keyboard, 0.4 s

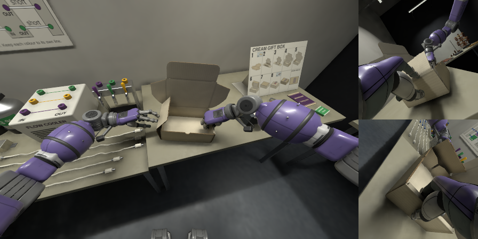R 149 483 361, 1 96 29, -100 0 4, 3, tips 15 33 126, 22 51 122, 6 51 120, -11 43 54. L -141 447 345, 69 71 13, -69 70 -18, 44, tips 15 -39 125, 21 -90 128, 4 -106 126, -9 -30 77. Base. Head 0 50. Camera 521, 0 76 65, 100 0 0

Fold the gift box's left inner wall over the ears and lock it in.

R> d1 f7 w3 k1 e3 l9 x3 L> a4 f17 w2 i5 j1 x1
